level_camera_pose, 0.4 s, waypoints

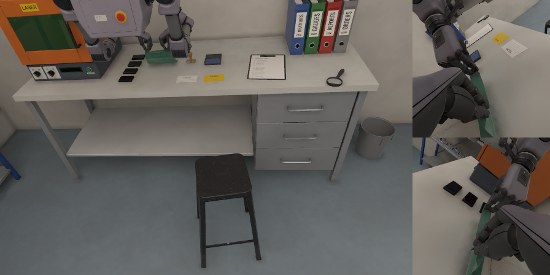R -324 767 1719, 0 100 1, -98 0 19, 0, tips 13 41 125, 21 50 125, 5 50 126, -12 43 56, -28 40 51. L -455 768 1730, 0 100 1, -100 0 -3, 0, tips 14 -39 126, 21 -51 126, 5 -49 125, -12 -43 55, -28 -40 51. Base. Camera 1773, -6 67 74, 100 9 0
R419692680500600501402500519000t500500500i500500500m500500500r500500500l500500500 L386692682500600501400500497000t500500500i500500500m500500500r500500500l500500500 B500500500

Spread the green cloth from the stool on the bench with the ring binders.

R418702665500600500401500515000t507537481i498482491m500483489 L385702668500600500400500501000t506461480i498520491m500516489
